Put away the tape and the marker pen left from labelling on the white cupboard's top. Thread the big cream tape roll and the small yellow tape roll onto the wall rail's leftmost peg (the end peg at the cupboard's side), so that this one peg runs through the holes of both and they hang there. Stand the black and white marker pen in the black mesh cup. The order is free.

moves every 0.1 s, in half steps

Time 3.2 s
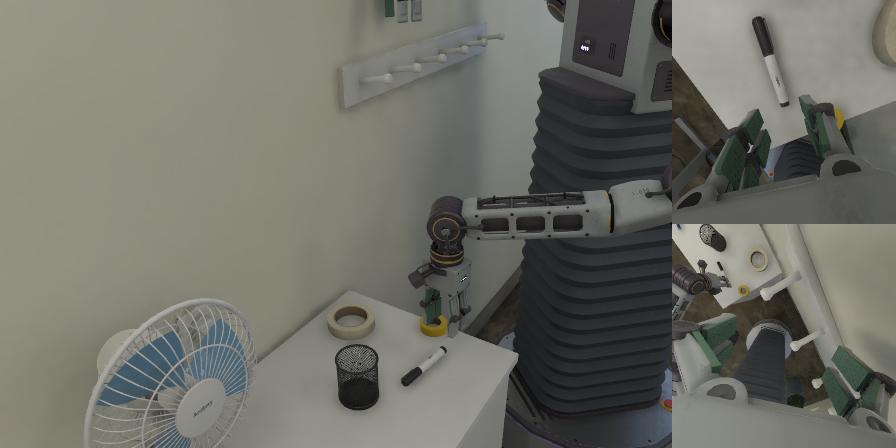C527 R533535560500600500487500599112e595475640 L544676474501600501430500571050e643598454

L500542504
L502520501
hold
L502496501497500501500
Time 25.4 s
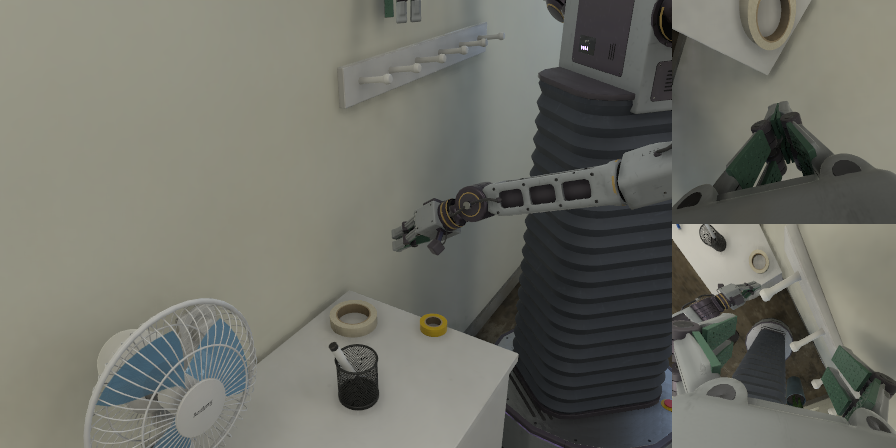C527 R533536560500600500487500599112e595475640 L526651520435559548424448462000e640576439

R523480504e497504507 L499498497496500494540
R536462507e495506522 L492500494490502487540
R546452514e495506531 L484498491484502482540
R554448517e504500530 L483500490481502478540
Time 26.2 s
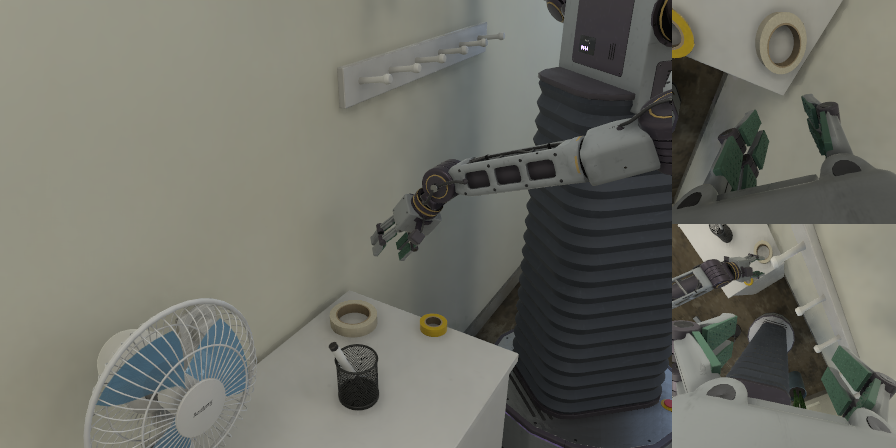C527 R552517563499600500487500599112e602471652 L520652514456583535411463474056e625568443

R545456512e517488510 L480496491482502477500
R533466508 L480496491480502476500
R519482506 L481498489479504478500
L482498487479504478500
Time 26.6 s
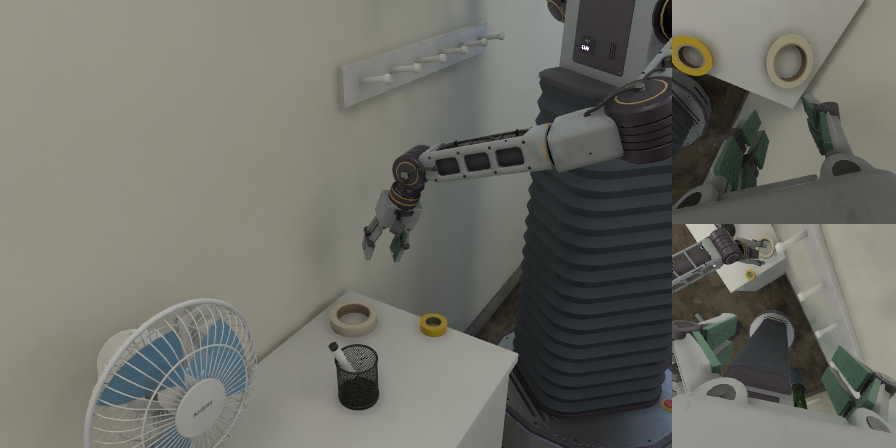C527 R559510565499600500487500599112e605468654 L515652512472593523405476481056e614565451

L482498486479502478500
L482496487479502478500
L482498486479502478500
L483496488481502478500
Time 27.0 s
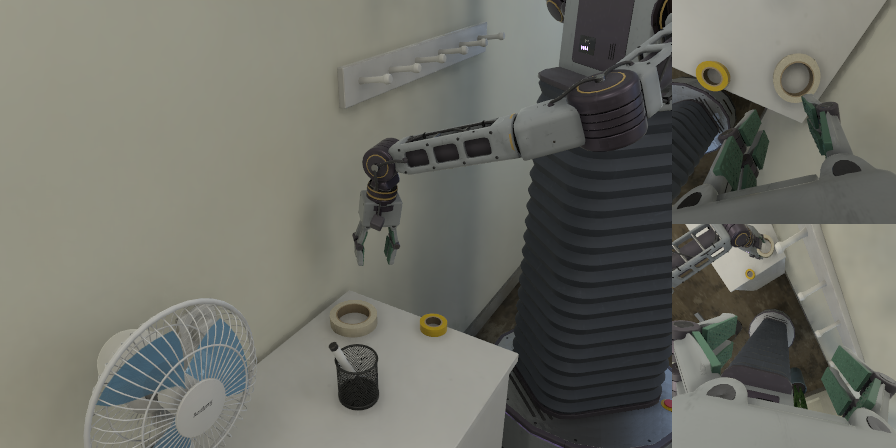C527 R559510565500600500487500599112e605468654 L511653508490599509401491485056e604564463

L487496490486502483500
L492496494490502489500
L497496497492500494500
hold
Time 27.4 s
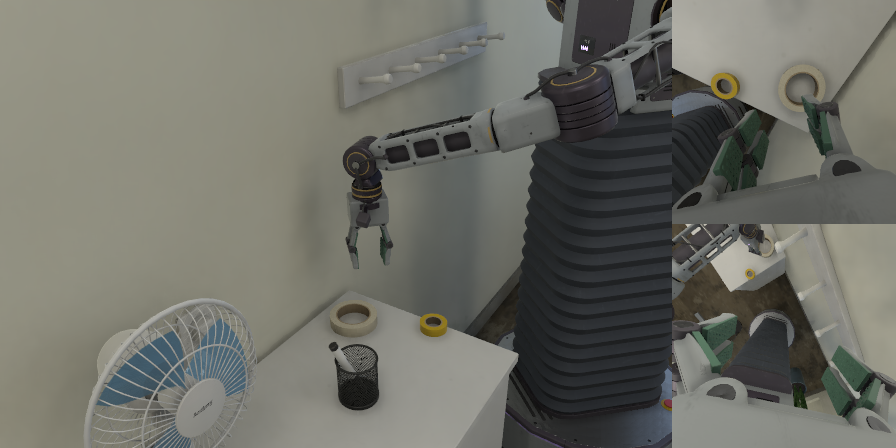C527 R559510565500600500487500599112e605468654 L508653506500600500401501487056e599563472

hold
hold
hold
hold
R505496504 L502498501
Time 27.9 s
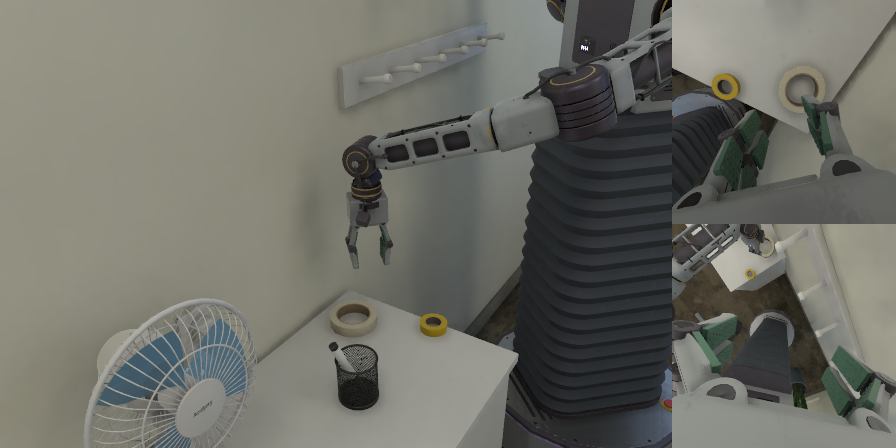C527 R559510565500600500487500599112e605468654 L508652506500600500401500486056e598563472

hold
hold
R504496502 L503498503
hold
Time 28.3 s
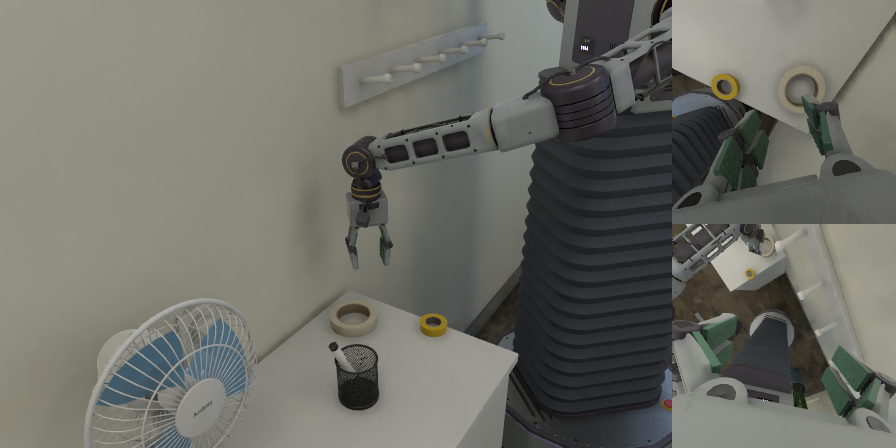C527 R559510565500600500487500599112e606468654 L508653506500600500401500486056e598563472

hold
R504502502 L502500501
R503512503e495518496 L502510501e494512508
R503528503e496534494 L504526502e495528506
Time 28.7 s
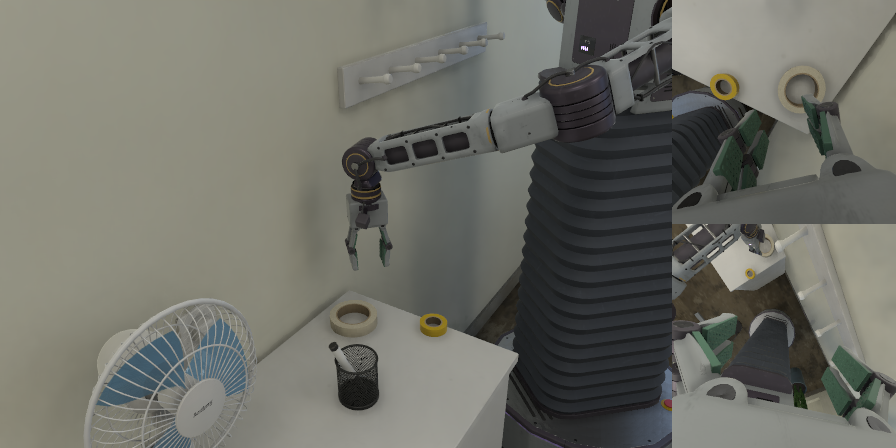C527 R560511565500600500487500599112e606469654 L508654506500600500401500486056e598564472

R504542502e494548495 L504542500e496546509
R502548501e491550496 L502548501e497552512
R502546501e493548497 L501544503e497550512
R503542503e495546496 L502538501e496546509
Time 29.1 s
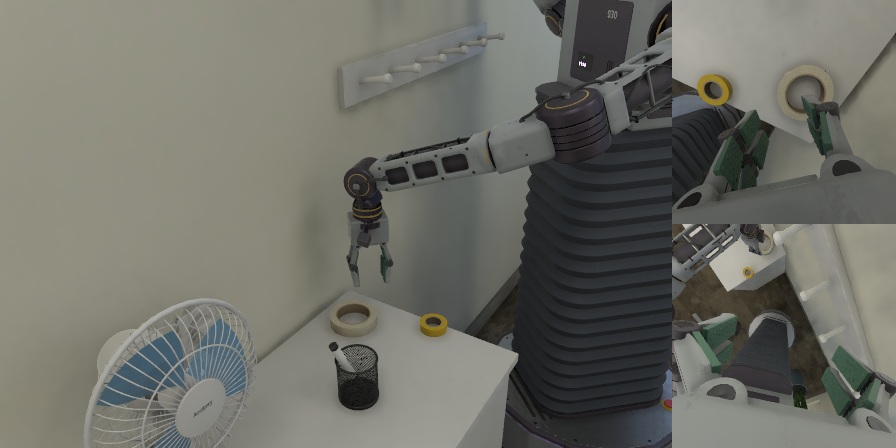C527 R559523565500600500487500599112e605479655 L508665506500600500401500486056e598574473

R504538502e495544496 L502536501e497544507
R504536502e494544495 L504536502e496544509
R504536502e494544495 L504536502e496544509
R504534502e496544494 L502532501e497542507
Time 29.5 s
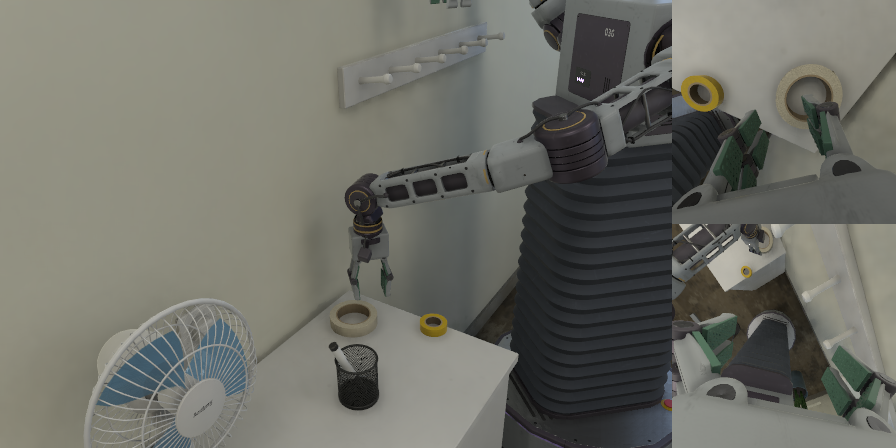C527 R560532565500600500487500599112e605489655 L508675506500600500401500486056e598584473

R501522503e497538492 L502520501e497534503
hold
L502496501
R506496501
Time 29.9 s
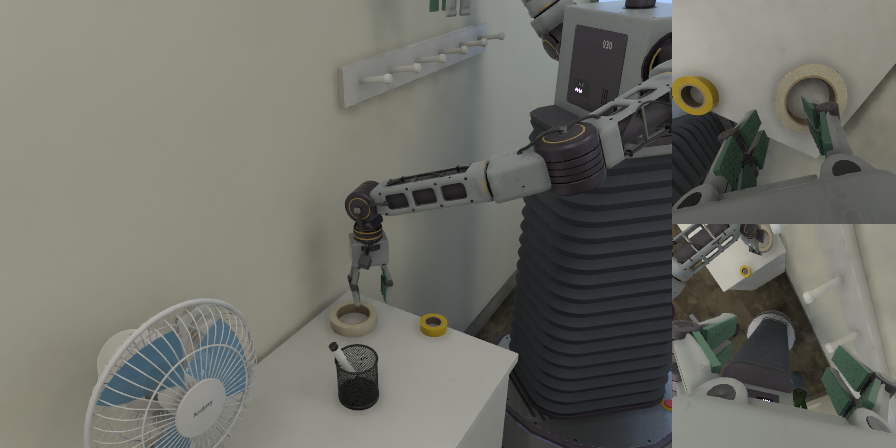C527 R559535565500600500487500599112e606493654 L508677506500600500401500486056e598588472

hold
hold
L504514502
L503532503
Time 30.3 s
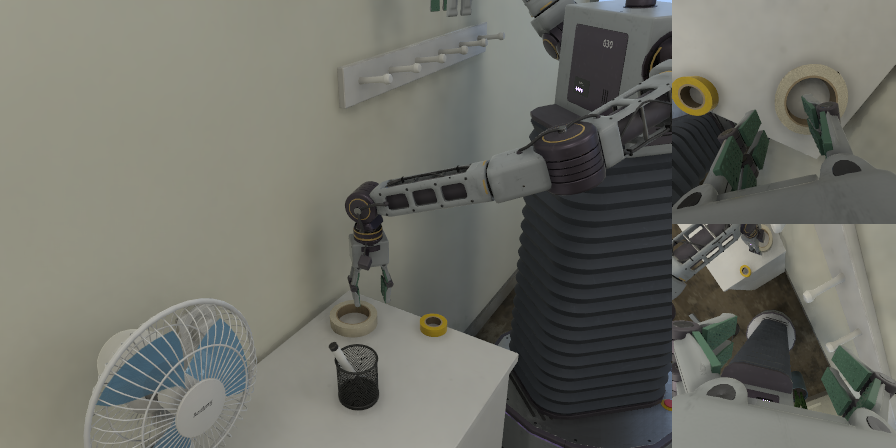C527 R560535565500600500487500599112e606493654 L508679506500600500401500486056e598588473

L500544504
L499548502
L500542500500502500500
L503530499
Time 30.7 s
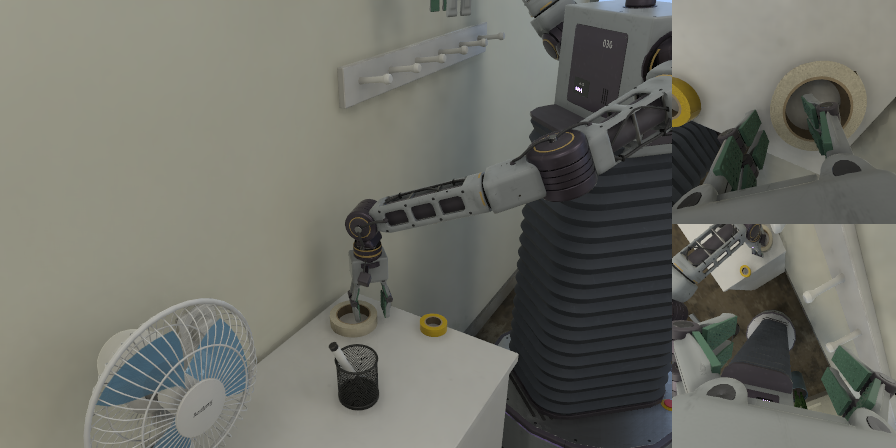C527 R559535565500600500487500599112e606493654 L508689507501600500401501487056e597594479

L502514501
hold
hold
L502496501501500503460
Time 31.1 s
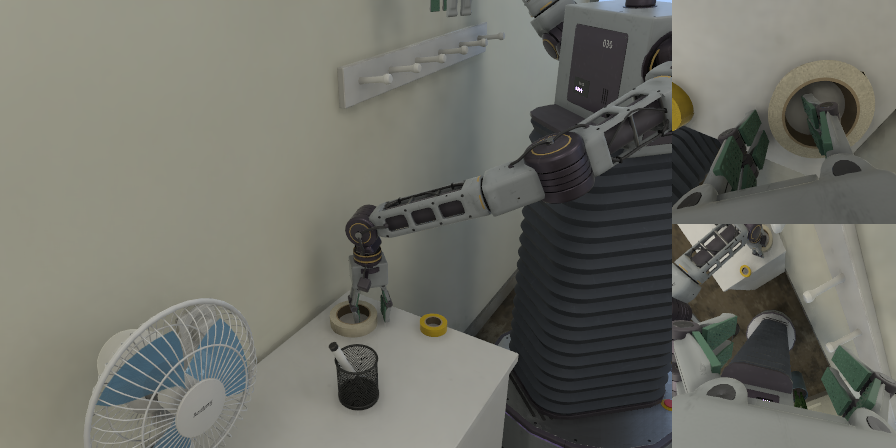C527 R560535565500600500487500599112e606493654 L508692507501600500401501487056e597595480

L502496501500500500460
L504496500500500500460
L504496502500500500460
L503496499500500500470
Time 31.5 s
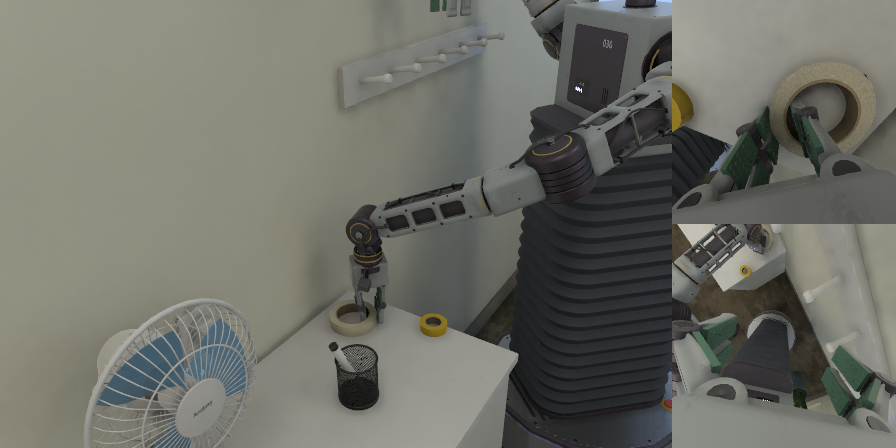C527 R560535565500600500487500599112e606493654 L508692507501600500401501487025e597595480

hold
hold
hold
L504474502
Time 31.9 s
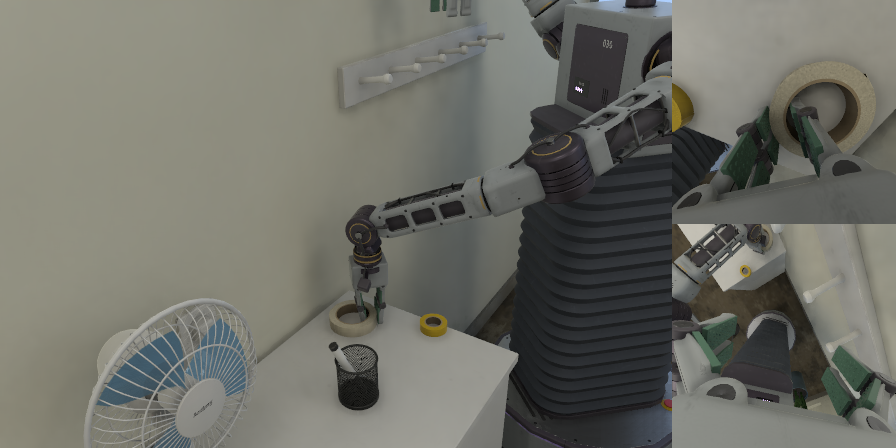C527 R560535565500600500487500599112e606493654 L508691506501600501401501487025e597595480

L504450502499500502500
L505430502499504506500e507464459
L513420506501506512500e512458444
L516418507500510515500e520460441
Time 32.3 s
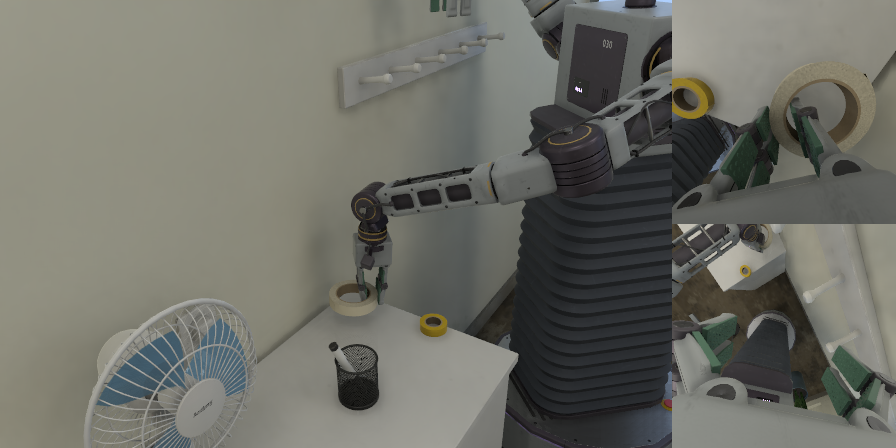C527 R560535565500600500487500599112e606493654 L509676507493600500401494491025e600588469

L522428510501512518500e525468443
L525434513501514522500e530472443
L525438513501518527500
L528442517500518529500
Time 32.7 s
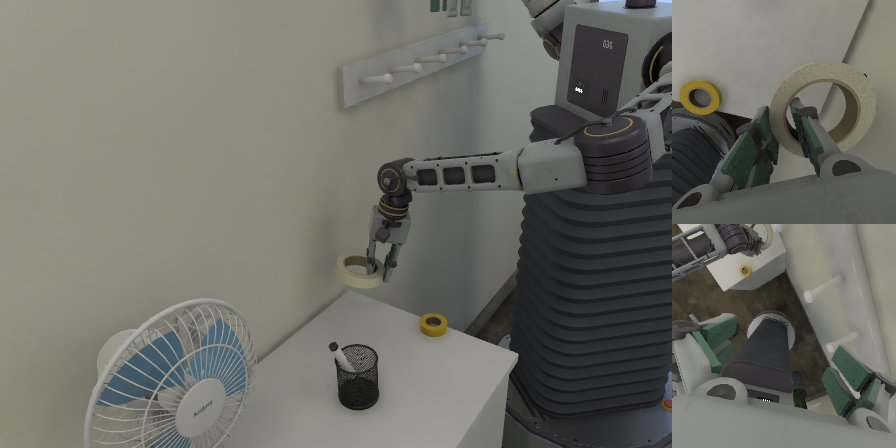C527 R560535565500600500487500599112e606493654 L514662510475597502403475503025e608580455

L528446517500518529500
L528450515500520529500
L529450513500520529500
L527450512501518531500e544486461
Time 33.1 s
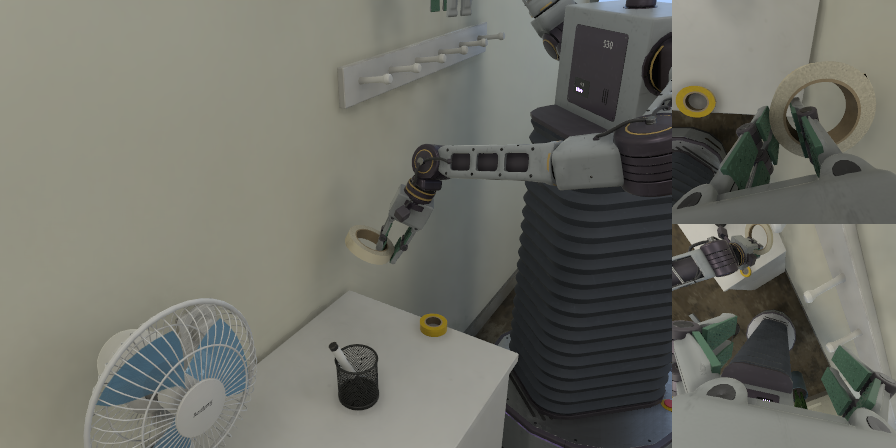C527 R560535565500600500487500599112e606493654 L520651513454589507413454516025e618577444

L527448514501518531500
L525446518499520530500
L526446520500520529500
L529444519500520529500
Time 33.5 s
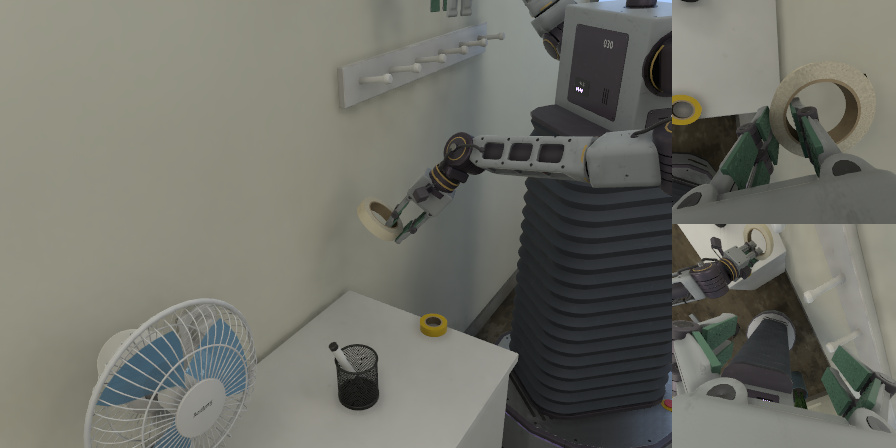C527 R560535565500600500487500599112e606493654 L525640516437576516429435528025e628575436

L528442517499518530500
L526442516501518531500
L524442515501520531500e543490478
L523442517499520530500
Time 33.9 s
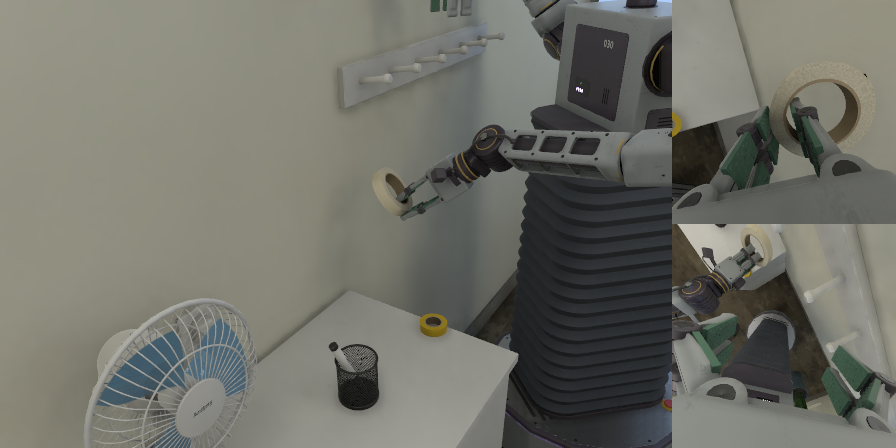C527 R560535565500600500487500599112e606493654 L531627519423559526452421537025e639574430

L521440516499520530500
L521438516501518531500
L519436515501518531500
L519436515500520530500
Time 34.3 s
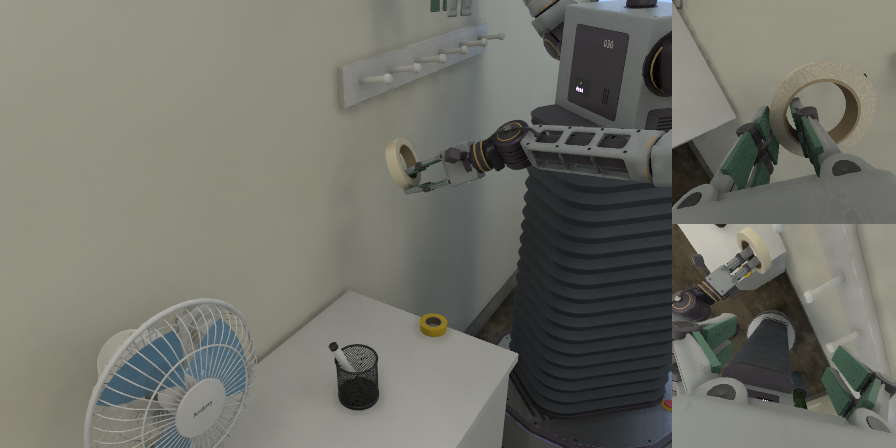C527 R560535565500600500487500599112e605493654 L535614523417540538477412542025e648573427

L518430514499520530500
L515426515501520531500
L512424516501520531500
L510424517501518531500e514500498
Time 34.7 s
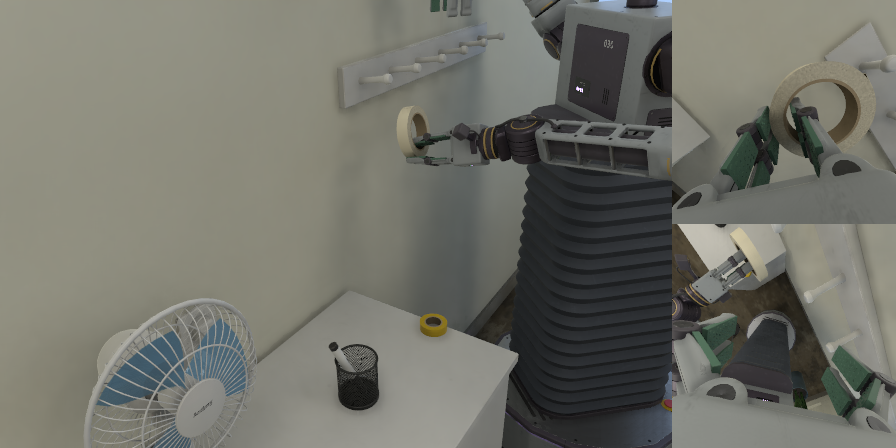C527 R560535565500600500487500599112e605493654 L538598526416520551505410543025e655573425

L505424522500518529500e502500501
L501426522501516527500e497508501
L501440518501512522500e497516503
L502456510500508515500e498520504
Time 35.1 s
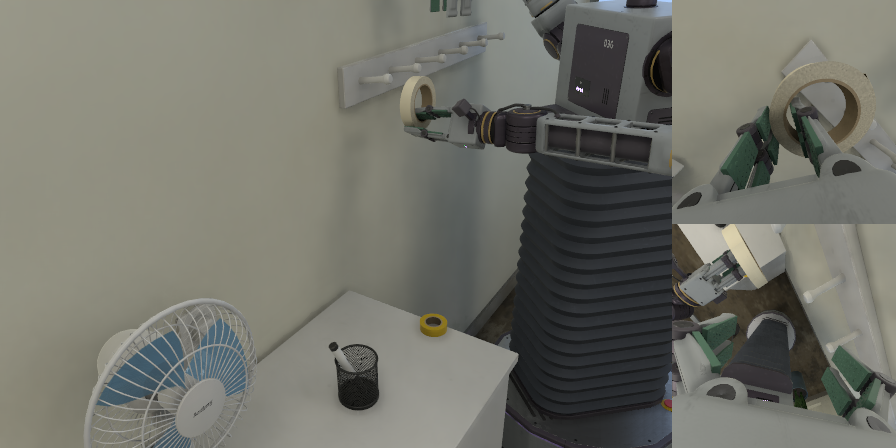C527 R559535565500600500487500599112e605493654 L538584529420505560526413542025e656574425

L502474505500504509500e499516502
L503490503501502503500
hold
hold
hold
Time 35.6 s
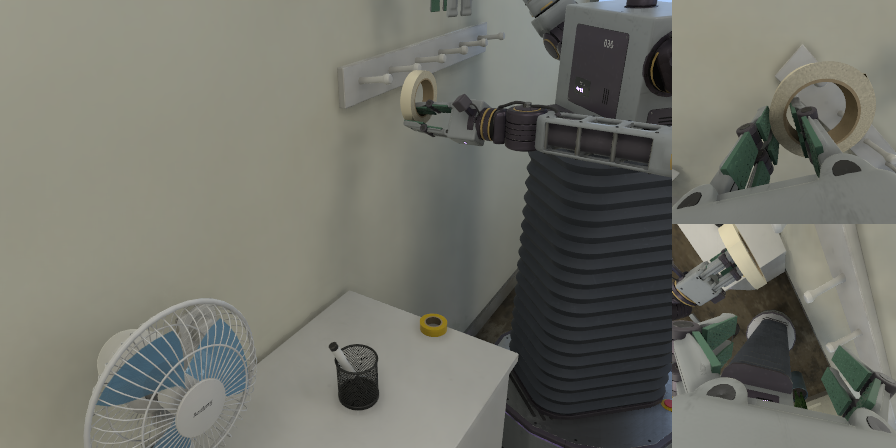C527 R560535565500600500487500599112e605493654 L538582530421503561528413541025e656575425

hold
hold
L502498505
hold
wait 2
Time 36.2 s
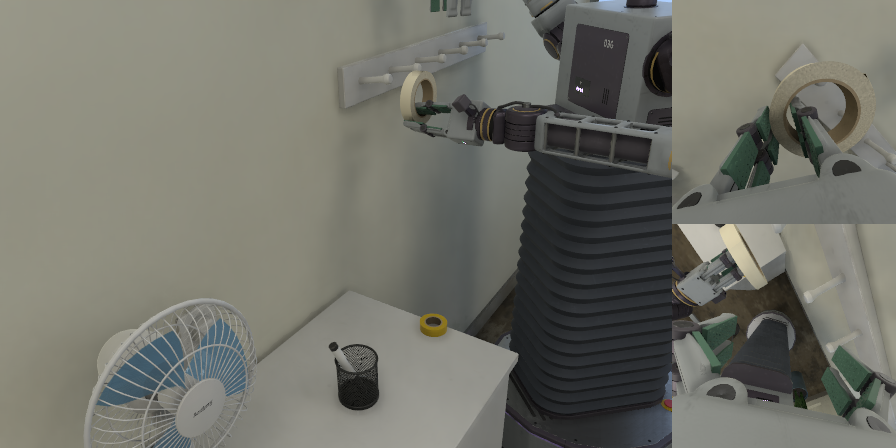C527 R560535565500600500487500599112e605493654 L538583530421503561528413541025e656575425

L485482509
L467470516
L456472524498500499500
L454478530
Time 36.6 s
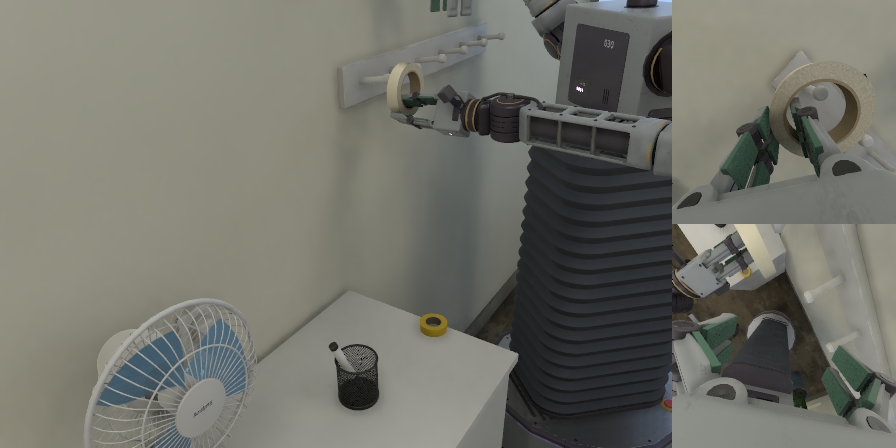C527 R560535565500600500487500599112e605493654 L530578533421504561528413541025e648573427

L457486533
L459492532
L458496534
L460500535
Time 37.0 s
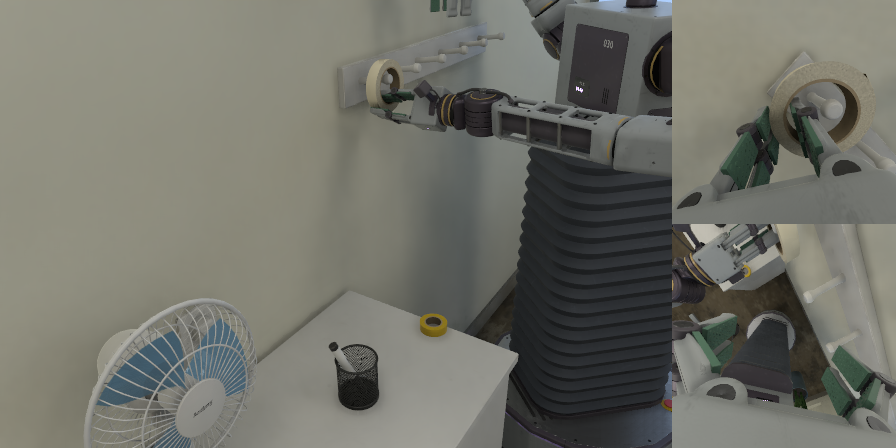C527 R560535565500600500487500599112e606493654 L520577541421504561528413542025e636573431

L466508533
L470514528
L476516524
L481514522
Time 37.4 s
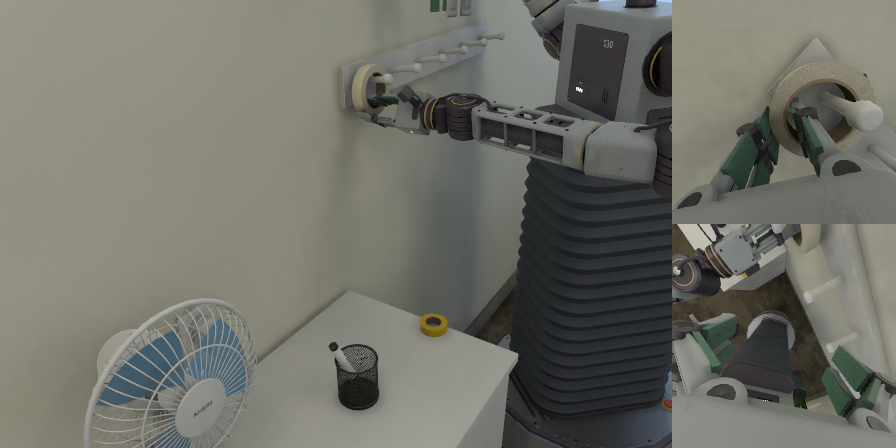C527 R559535565500600500487500599112e606493654 L513581546421504561528413542025e628577437

L487512518
L493510515
hold
L501498503500500500518
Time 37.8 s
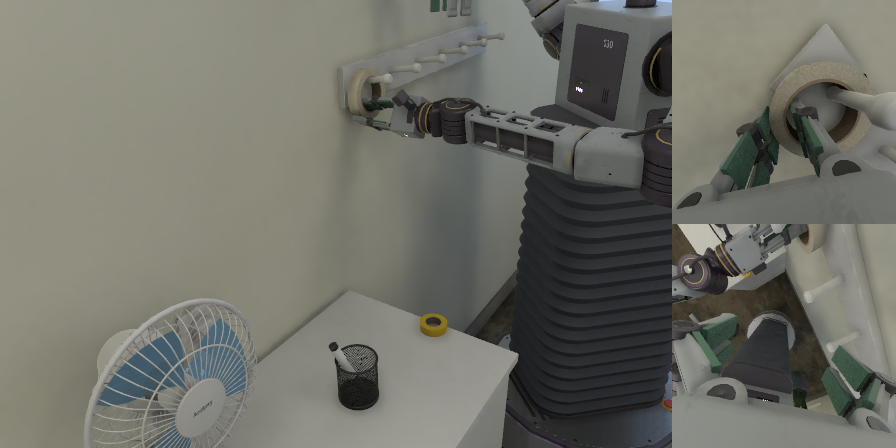C527 R560535565500600500487500599112e606493654 L511583548421504561528413542025e625580439

hold
hold
L503498503
hold
hold
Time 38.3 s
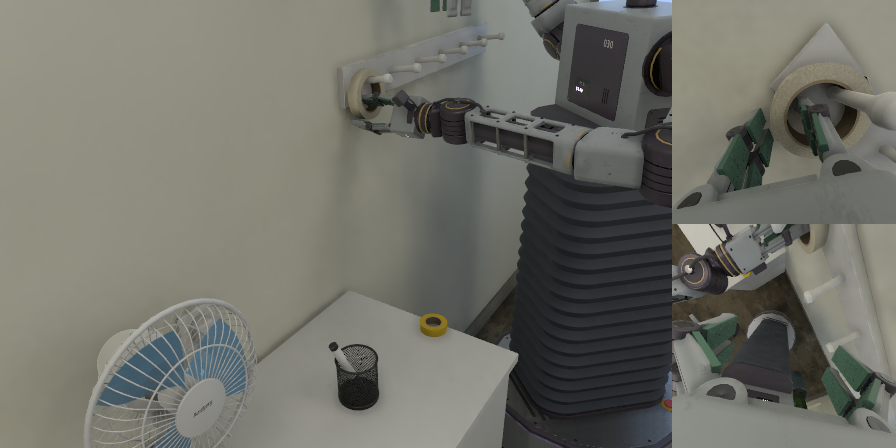C527 R560535565500600500487500599112e606493654 L511583549421504561528413542043e625580439

hold
L520498489
L539498476
L560496459
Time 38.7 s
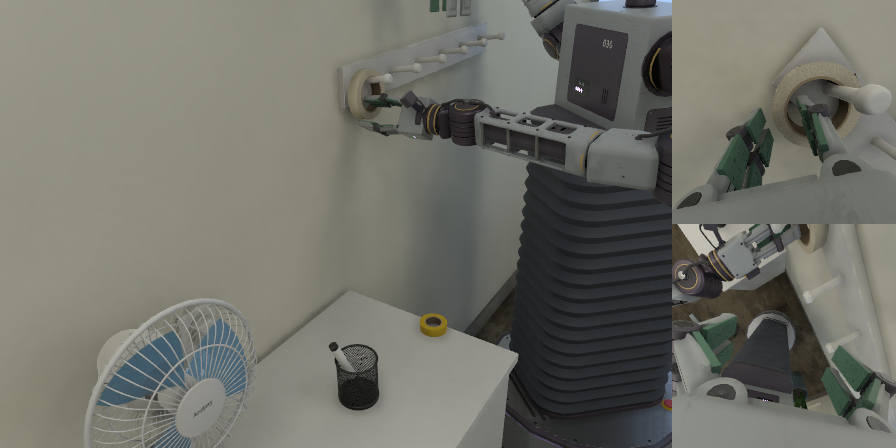C527 R559535565500600500487500599112e606493654 L516583545421504561527413542043e629580436

L573498449500500500540
L576512444499498493540
L566528446496496485540
L541540457494492480538
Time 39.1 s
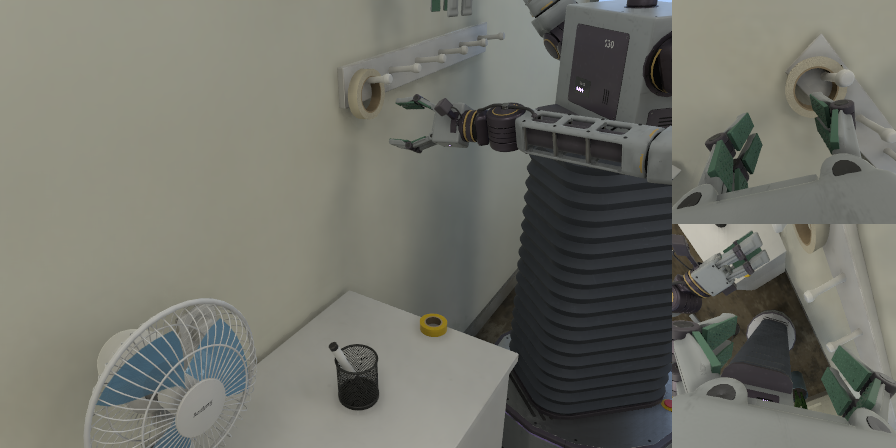C527 R560535565500600500487500599112e606493654 L531588532420511558519412544085e647576428

L521550468492490474500
L513558471492488470500
L512562468491486467500
L512560468491488467500
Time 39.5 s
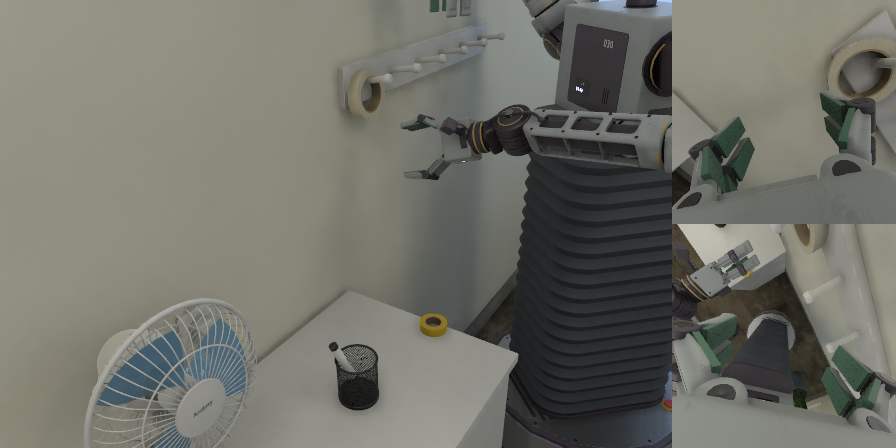C527 R559535565500600500487500599112e605493654 L534601525419533549495414550094e651569426

L511556470491488467500
L510556474491486467500
L509556480491488467500
R500498504 L507556479491488467500
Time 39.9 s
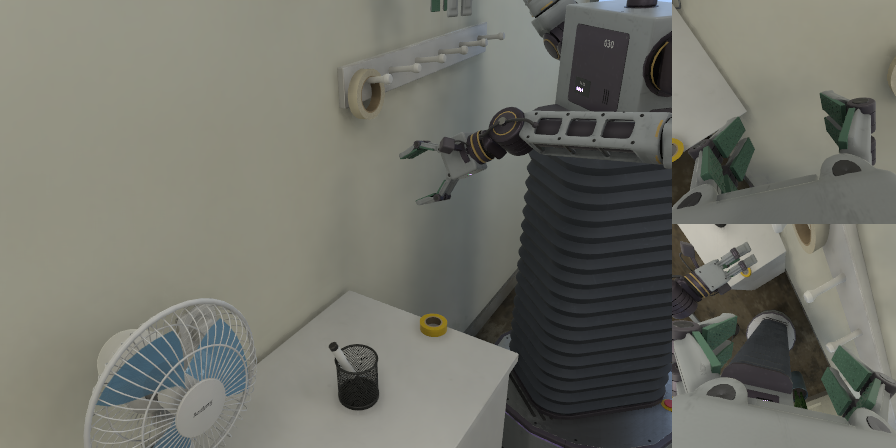C527 R560535565500600500487500599112e605493654 L536615518426555539469421553094e649566426

L508556473491486467500
L509554471490486469500
L510554474490488469500
L510556474491488467500
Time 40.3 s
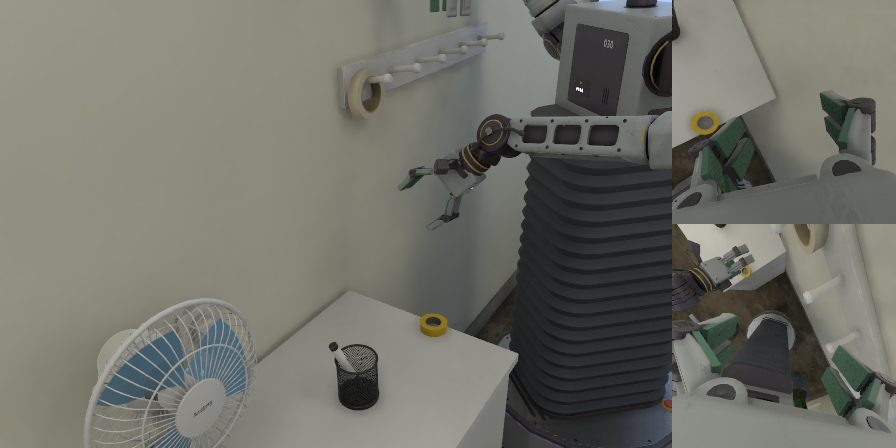C527 R559535565500600500487500599112e605493654 L537628512439574528446436554094e645566427

L509556471491486467500
L510556472491486467500e463496514
L512558473491488467500
L510564474490488469500
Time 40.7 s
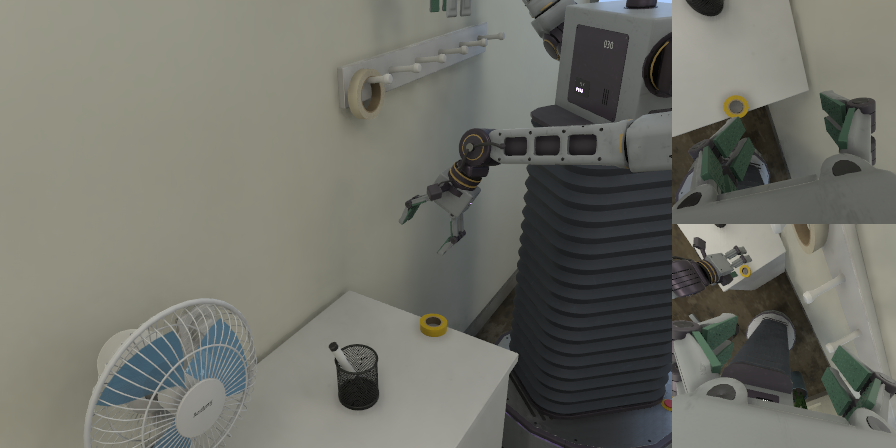C527 R559535565500600500487500599112e605493654 L539642505458589517427455552094e638566430

L507570475490486469500
L507572479490486469500
L510570483491488472500
L509570484492490474500e457514527
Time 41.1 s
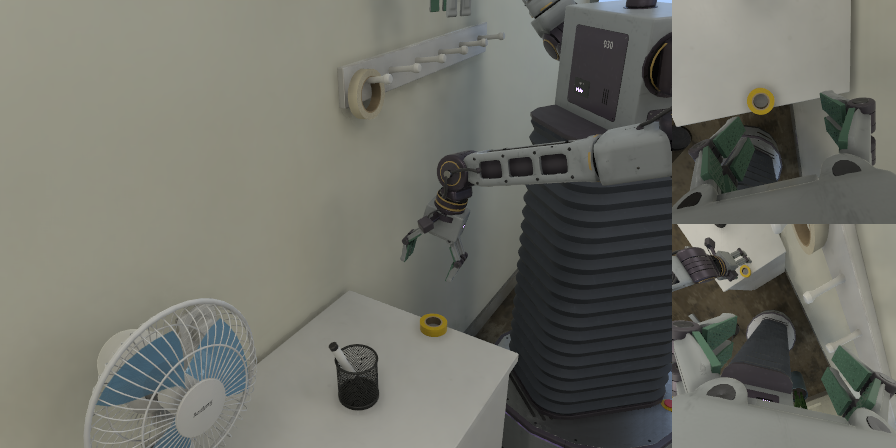C527 R559535565500600500487500599112e606493654 L541659500478597508414477546094e629569435

L508572482492490474500e453516532
L506572483494490475500e454524534
L507576485493490477500e458532536
L505560489495492482500e464524532
